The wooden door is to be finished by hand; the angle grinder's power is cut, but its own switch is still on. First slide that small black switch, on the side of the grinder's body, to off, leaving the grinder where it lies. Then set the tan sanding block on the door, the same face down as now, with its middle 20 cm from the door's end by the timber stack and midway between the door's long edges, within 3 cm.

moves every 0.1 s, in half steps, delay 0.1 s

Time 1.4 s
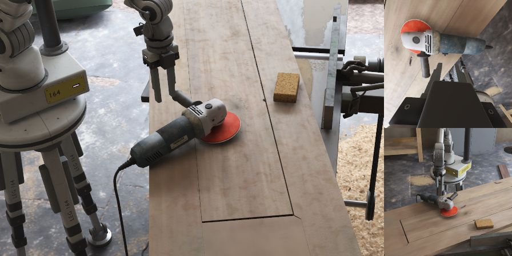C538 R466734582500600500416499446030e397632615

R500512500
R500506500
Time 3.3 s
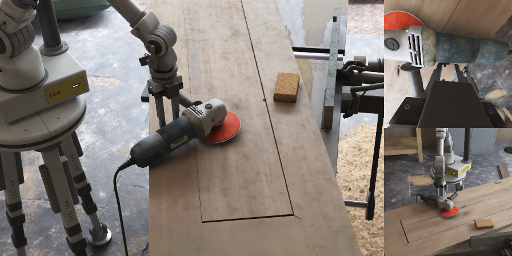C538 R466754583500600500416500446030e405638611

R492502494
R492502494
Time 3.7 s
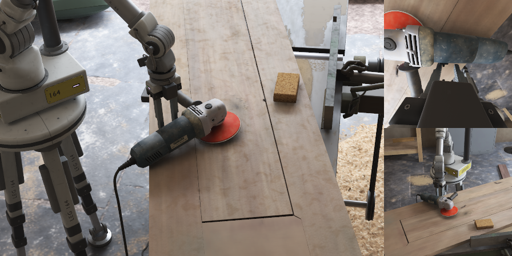C538 R465754582500600500416500446030e404637610

R488502492
R490502494
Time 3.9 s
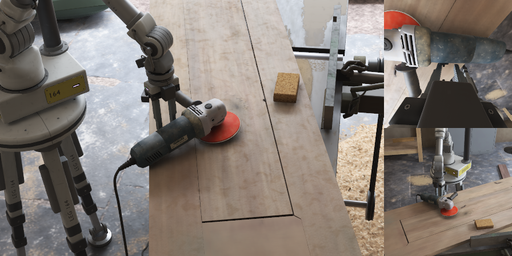C538 R464754581500600500416500446030e404637610

hold
R498500498
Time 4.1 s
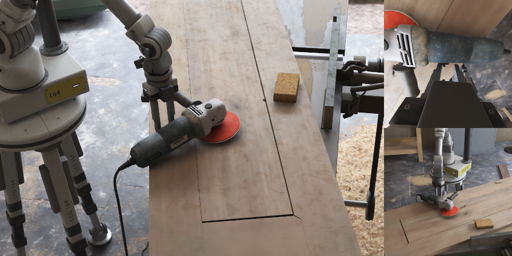C538 R463754581500600500416500446030e403637610

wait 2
R502492502
R502480504
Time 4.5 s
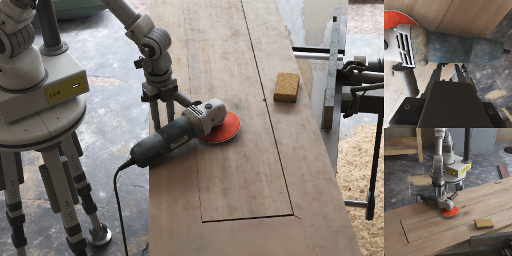C538 R463754581500600500416500446030e403637610

R502450504
R504424506502502500540
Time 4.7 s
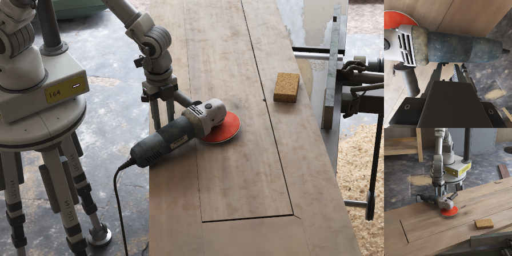C538 R463752581500600500416500446030e402636611

R516404512504510498540
R535402523508520496540
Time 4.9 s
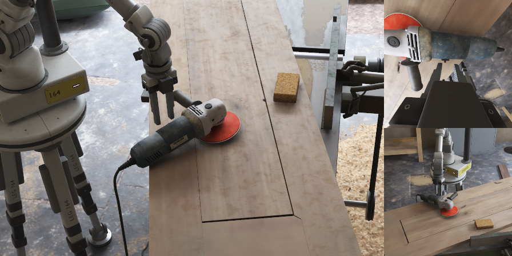C538 R464744581500600500415500447038e398633613

R565428536510524494535
R591460548512526494500
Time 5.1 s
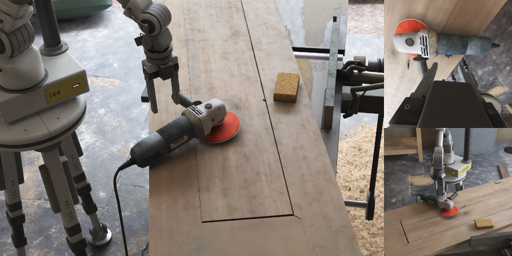C538 R467734584502600503411503454067e398632615

R607490553512528494500
R611500555512528494500
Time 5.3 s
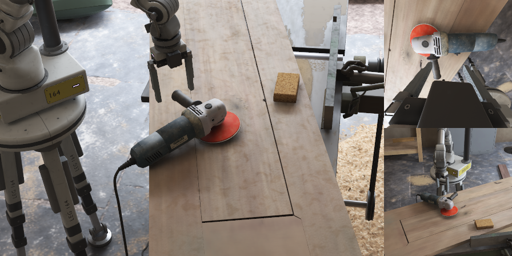C538 R477732589504600506408506462080e403635615

R611504555512528492500
R613506555512528492500
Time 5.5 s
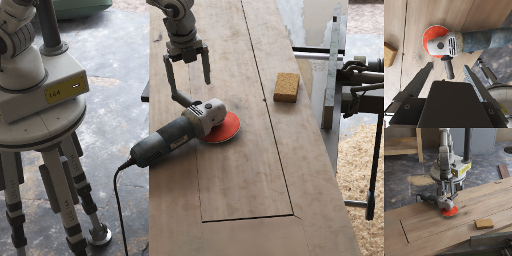C538 R487732594507599510405509471080e409639615

R613506553512528492500
R611504553510528492500
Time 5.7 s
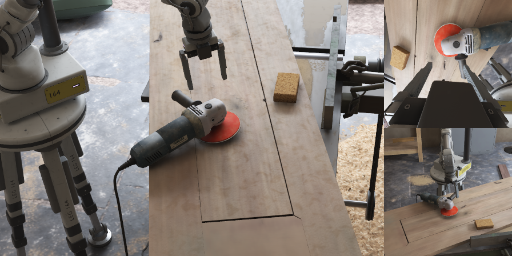C538 R495732598510599512403512478080e412641615

R611504553510528492500
R611504553512528492500
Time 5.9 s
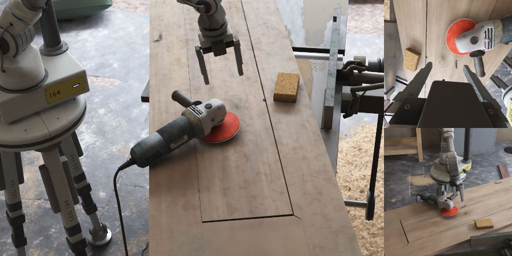C538 R509732605514598515402515490080e422649617

R611508553512528492500
R609514553512528492500
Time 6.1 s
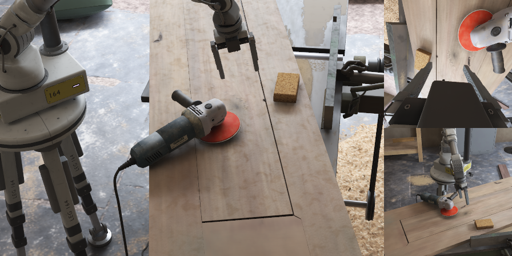C538 R519733610517597517402517500080e428656618

R603524551510526492500
R593536546510524492500
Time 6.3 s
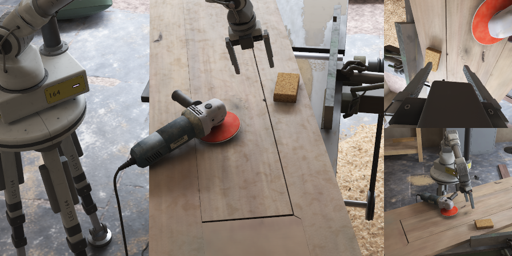C538 R530734615521596519402519510080e435665620

R569540534508518494500
R545540523504512494500
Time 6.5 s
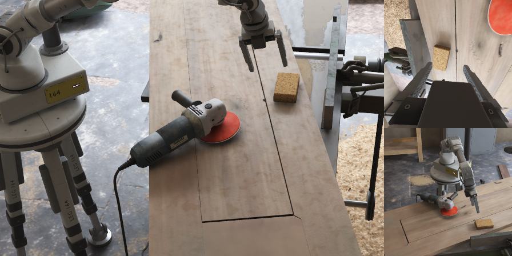C538 R538738619524595520404521517080e440673622

R524528511502506496500
R510516506
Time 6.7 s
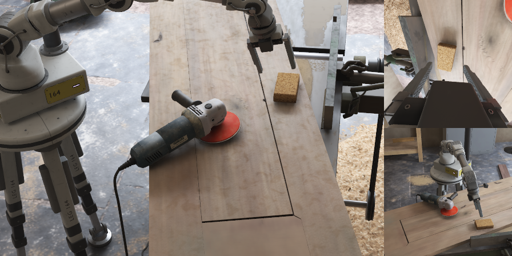C538 R542742621526594520405522521080e441676622

R504510502
R502504500
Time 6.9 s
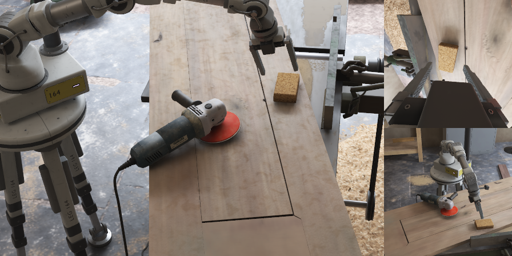C538 R542743622527594521405522521080e441677622

hold
hold
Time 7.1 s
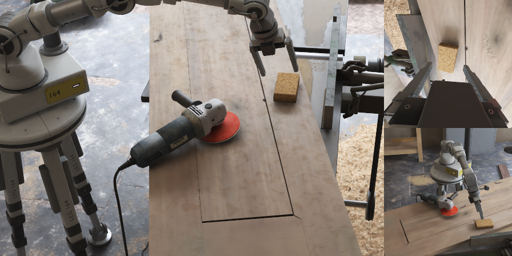C538 R543743622527594521405523521080e441677622

hold
R508522504
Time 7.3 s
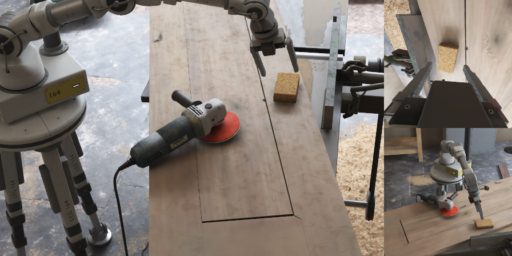C538 R543743622527594521405523521080e441677622

R516544508
R522568511
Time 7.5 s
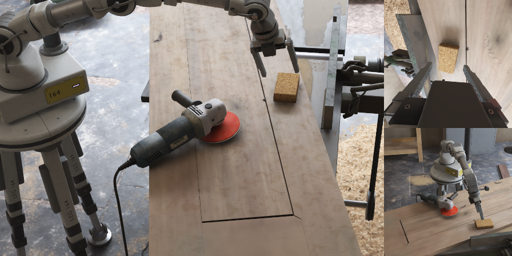C538 R544747622527594521405522521080e443681623

R524572513
R520562511
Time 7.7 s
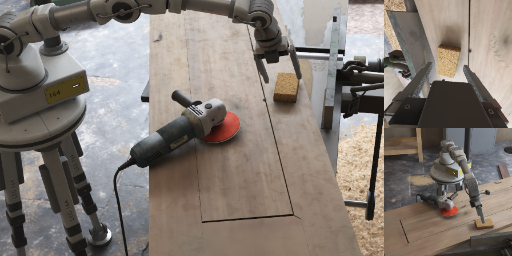C538 R546754624527594521405522521080e445687623

R514546508
R508522504
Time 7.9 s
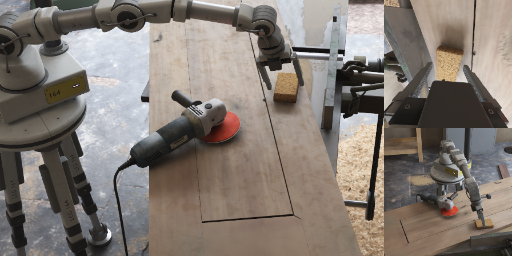C538 R547758624527594521405522521080e446691624

hold
hold
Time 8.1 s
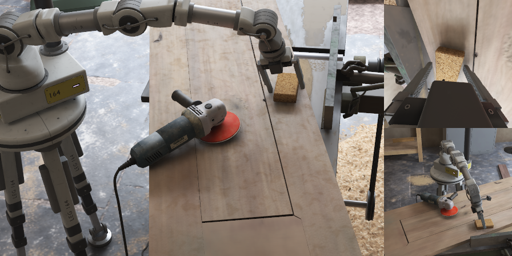C538 R548760625527594521405522521080e447694624

R500500500500500500474
hold
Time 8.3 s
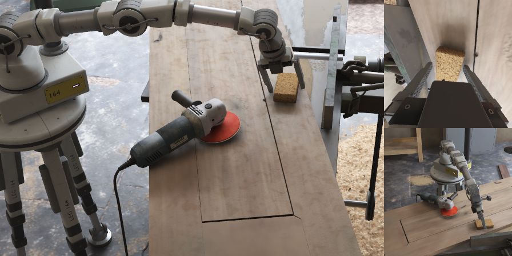C538 R548760625527594521405523521075e447694624

hold
hold
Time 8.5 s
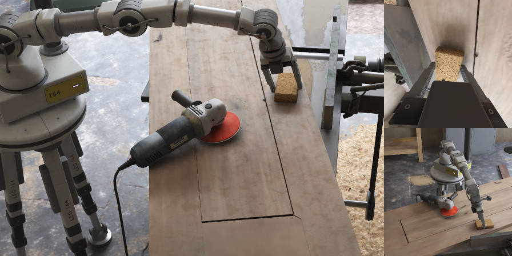C538 R548760625527594520405523521064e447694624

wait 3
R496474494
R490450484500502500500
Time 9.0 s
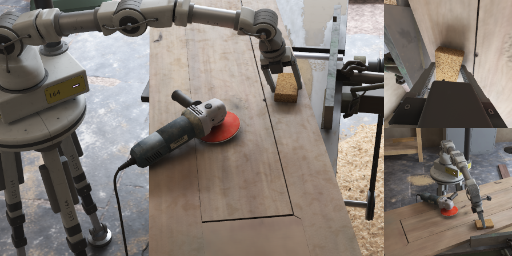C538 R548760625527594521405522521064e447694624

R477432455500510500500
R466440425500518500500
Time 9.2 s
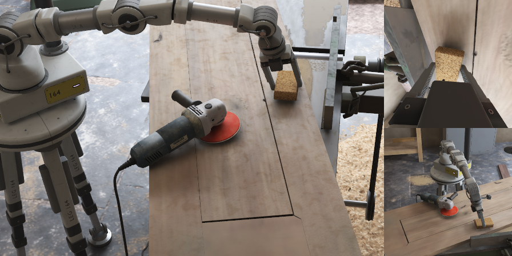C538 R547754623527594520405523522064e445687623

R459460395500526500500
R457482385500532500500
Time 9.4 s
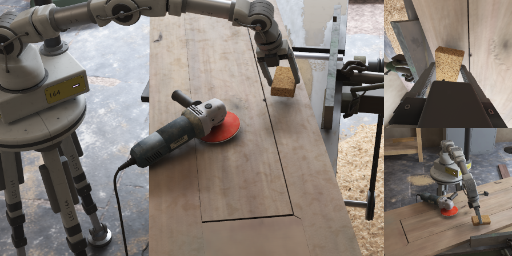C538 R544748615529594518407523529064e441679619

R455496377500536502500
R455498377500536500500
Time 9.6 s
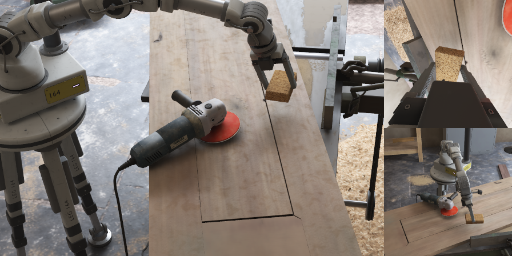C538 R540747603530594515411523539064e438674614

R455500377500534500500
R455500377500534500500
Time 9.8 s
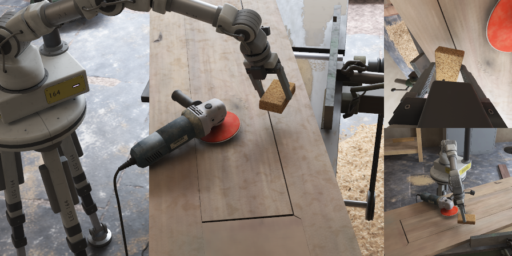C538 R537747595532594513414522547064e436672612

R455500377500534500500
R457500379498536500500
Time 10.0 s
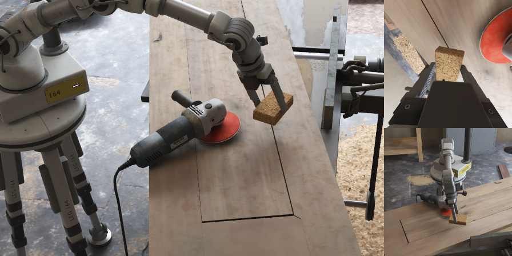C538 R531747580533594508422522558064e433669606

R455500377498536500500
R455500379500534500500
